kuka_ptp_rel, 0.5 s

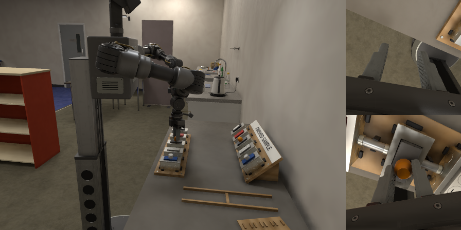R joints 75 -13 -111 90 -72 -15 -12, 360 67 96, 0 0 -100, 42 -91 0, 26. L joints 102 74 -122 122 -71 -8 -43, 357 467 205, 0 0 -100, 2 -100 0, 45. Torso joints 925. Base. Camera 277 -1206 619, 4 96 -29, 100 -4 2

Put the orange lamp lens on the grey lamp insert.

R: PTP_REL {A1 -5.14, A2 1.44, A3 7.25, A4 -1.70, A5 -7.43, A6 -4.96, A7 50.10}
R: GRIP(20.7)
